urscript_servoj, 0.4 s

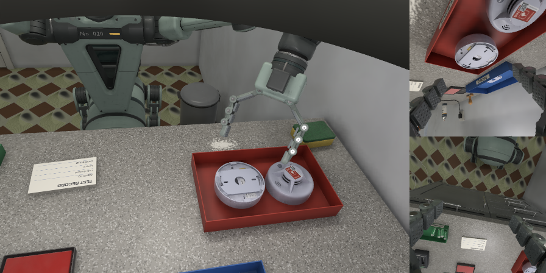R joints 141 27 -89 85 -44 115 -111, 399 -80 1126, 0 0 -100, 0 100 0, 116. L joints -56 139 65 47 132 -75 -37, 752 337 1021, 48 -40 -78, 64 76 1, 116. Torso joints 205. Camera 1106 141 1415, -70 19 -69, 18 98 9
servoj([2.4597, 0.4733, -1.5501, 1.4811, -0.7601, 2.0104, -1.9317]) # right
rq_move(0) # right
servoj([-0.9740, 2.4205, 1.1413, 0.8231, 2.2977, -1.3116, -0.6433]) # left
rq_move(0) # left
set_torso([0.205])

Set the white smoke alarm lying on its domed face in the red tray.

servoj([-0.9320, 2.4064, 1.1423, 0.8080, 2.2963, -1.3694, -0.6495]) # left
